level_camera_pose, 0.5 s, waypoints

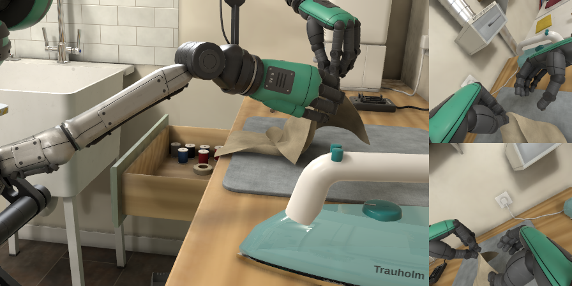R 163 148 761, 45 35 82, 87 2 -49, 47, tips 15 16 125, 21 78 125, 4 78 125, -12 79 122, -28 80 109. L 207 130 817, 13 98 -15, -61 20 77, 0, tips 17 -40 125, 16 -53 126, 5 -43 124, -13 -47 122, -28 -49 109. Camera 471, 1 31 95, 100 -3 0
R541537440545535582587502451047t500500500i500500500m500500500r500500500l500500500 L552532454513598485439520577000t500500500i500500500m500500500r500500500l500500500

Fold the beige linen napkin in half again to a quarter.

R542538444541532585590502456041t500504500i500497500m500498500r500496500l500496500 Lt500475489i504518494m500502498r500499500
